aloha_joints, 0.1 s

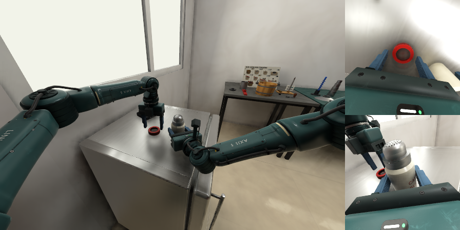R joints 105 12 -124 109 -4 -61 -56, 545 77 904, 86 49 -14, 50 -87 0, 60. L joints 102 30 -99 68 -79 92 37, 574 202 886, 0 0 -100, 0 -100 0, 74. Torso joints 252. Base. Camera 119 17 1208, 87 17 -47, 19 -98 0
[1.779, 0.522, -1.722, 1.179, -1.386, 1.598, 0.643, 0.68, 1.841, 0.205, -2.168, 1.898, -0.068, -1.070, -0.974, 0.54, 0.252, 0.000, 0.000, 0.000]

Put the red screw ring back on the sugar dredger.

[1.765, 0.519, -1.726, 1.179, -1.394, 1.583, 0.644, 0.68, 1.841, 0.205, -2.168, 1.899, -0.068, -1.070, -0.974, 0.45, 0.252, 0.000, 0.000, 0.000]
